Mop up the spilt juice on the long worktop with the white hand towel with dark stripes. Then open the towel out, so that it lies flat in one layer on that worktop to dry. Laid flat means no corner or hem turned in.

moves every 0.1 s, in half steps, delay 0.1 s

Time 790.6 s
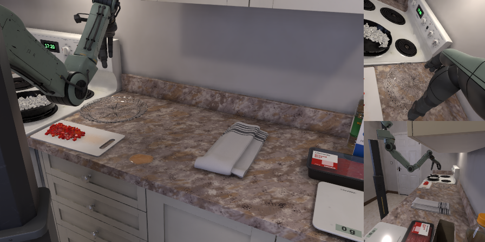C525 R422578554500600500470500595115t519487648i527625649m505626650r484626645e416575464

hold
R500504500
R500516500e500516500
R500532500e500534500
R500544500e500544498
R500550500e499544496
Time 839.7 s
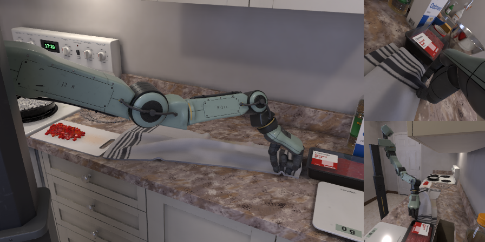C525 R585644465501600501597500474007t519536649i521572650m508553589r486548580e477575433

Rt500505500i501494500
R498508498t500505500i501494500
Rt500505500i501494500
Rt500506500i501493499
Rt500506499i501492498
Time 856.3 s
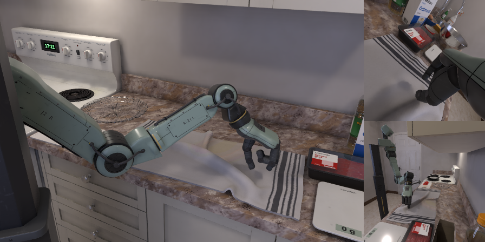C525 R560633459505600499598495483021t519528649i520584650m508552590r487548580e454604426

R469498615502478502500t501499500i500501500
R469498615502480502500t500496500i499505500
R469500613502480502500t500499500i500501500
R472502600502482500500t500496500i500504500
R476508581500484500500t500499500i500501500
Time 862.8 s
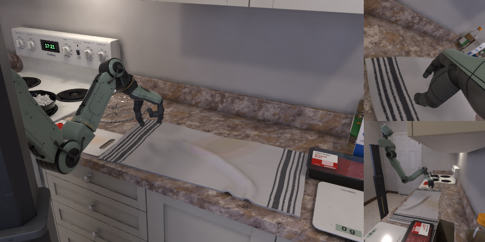C525 R468629519505600502593495536030t520522648i520589650m508552589r487549580e410621433

R456494419496476503500t501512498i502488498m500500497r500500497
R464496436496480503500t500501500i500499500m500501500r500499500
R476498456498486502500t500501500i499500500m500500501r500500501
R487500478498492502500t500508499i500493499m500500499r500500499
Rt500499501i500501501m500500501r500500501
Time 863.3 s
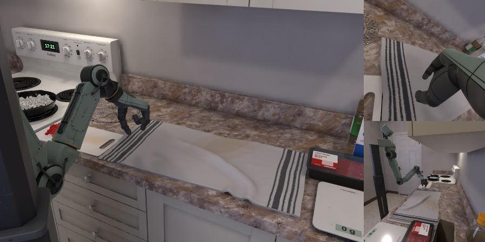C525 R458628502503600503585496553024t520526648i520586649m508552589r487548580e405626420

R500500500498500500500t500503500i500497500m499500500r500501500
Rt499495501i499505501m500500502r500500501
R502500500
R514502489500506500500t500496500i500504500
R530504477500514500500t500498500i500502500
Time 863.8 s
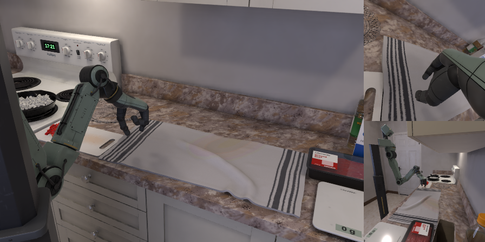C525 R458628502503600502585496553022t519527649i520585650m508552590r487549579e405626420

R549506463500522500500t500496500i500504500
R569506449500532500500t500498500i499502500
R583508438500538500500t500495500i499505500
R590508434500540500500t500499500i499501500
R592508432500542498500t500496500i500504500
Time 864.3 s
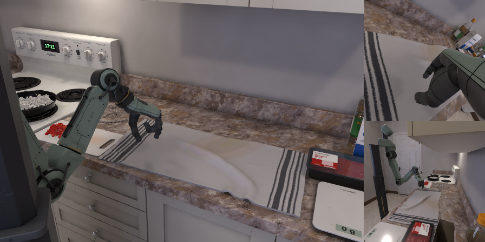C525 R475630488503600502596497528029t519523648i519590650m508552590r487548579e409626417

R592508432498542498500t500499500i500501500
R592508432498542498500t500495500i500504500
R590508434500542498500t500499500i500501500
R577512441500538498500t500496500i500504500
R561514452498530498500t500494500i500506500
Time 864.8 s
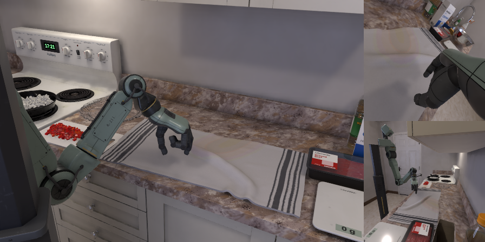C525 R500633469503600501599497488034t519519648i519593650m508552590r487548579e418624418

R544520466498522498500t500493500i500507500
R528526478500514500500
R519532484500508502500
R516536487500506502500
R512536487500506502500
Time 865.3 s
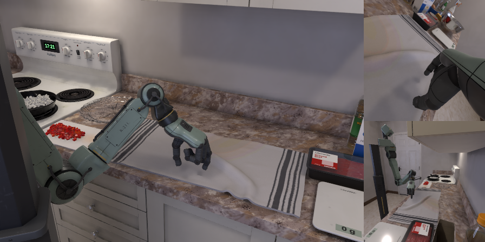C525 R510640461501600500596499473045t519513648i519600650m508552590r487548579e420624417

R508530490500504502500
R499518488500504500500
R490506484
R484506481i500501500
R486504481
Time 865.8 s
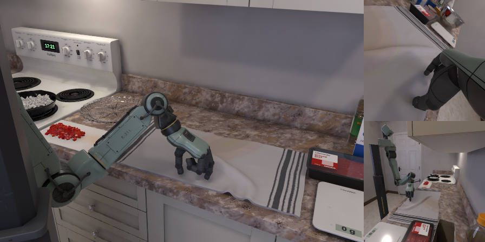C525 R510644457501600500595500469045t520512648i519600650m508552590r487548579e418625414

R493490485498500498500t500499500
R500472492497500496500
R509456496499498494500
R522450495499500494500t500502500i500498500
R542460487497502496500t500503500i500497500
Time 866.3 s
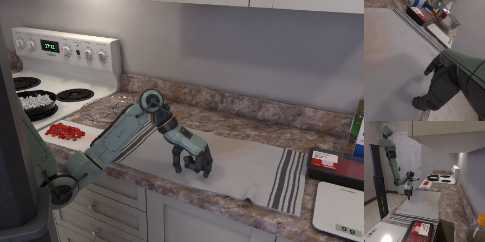C525 R510637455504600499595496470046t520512648i519601650m508552590r487548579e420624415

R564474476498504498500t500510500i501491500m500500498r500500498
R586484470500504500500t500503500i500498500m499500500r500500501
R599488467500504502500t500504500i500496500r500500501
R603490464500506500500t500503500i500496500m500500501
R601490464502506498500i500495500
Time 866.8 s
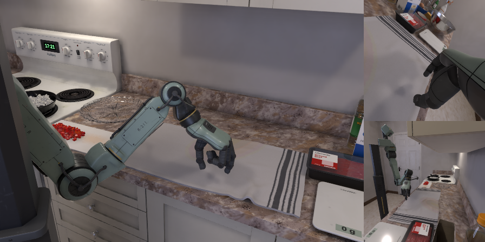C525 R532631447503600498594496466037t520518648i520595650m507552590r487548580e437617418

R595492466502506498500t500504500i500495500
R588492469500506500500t500504500i500495500
R569494477
R546494484t500503500i500496500
R521496492t500499500i500499500
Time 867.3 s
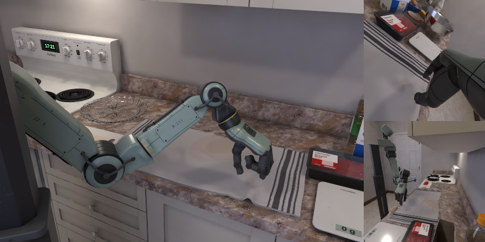C525 R555630438502600498592498462027t520523648i520587650m508552590r487548580e452609418

Rt501508499i501491499m500500498r500500498
Rt500500501i499500500m500501500r500500499
R500500502500502498500t500501500i500499500m500500501r500499500
Rt499499500i499504500m500500501r500500501
hold
